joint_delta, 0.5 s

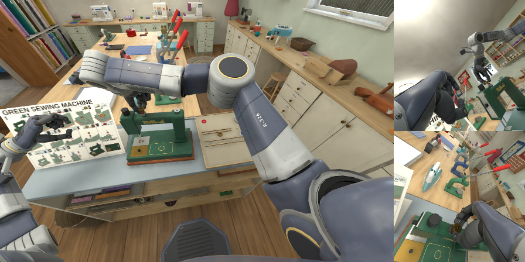R joints -18 105 -98 51 70 -90 85, 568 130 273, 0 0 -100, 96 -30 0, 18, tips 14 28 124, 24 60 125, 6 61 125, -10 43 56, -22 42 51. L joints 63 48 -30 59 126 -93 -76, 515 365 272, 46 -79 -41, -23 34 -91, 12, tips 17 -28 106, 17 -66 108, 6 -43 74, -10 -40 66, -21 -39 59. Torso joints 648. Base. Head -11 50. Camera 110 -12 625, 63 -13 -77, -20 -98 0

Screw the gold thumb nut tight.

R396480479333490399604485t502518494i499491497m500490496r500500500l501499500 L500501500500500500501500t500500500i500500500m500499499r500500500l500500499 B500500500
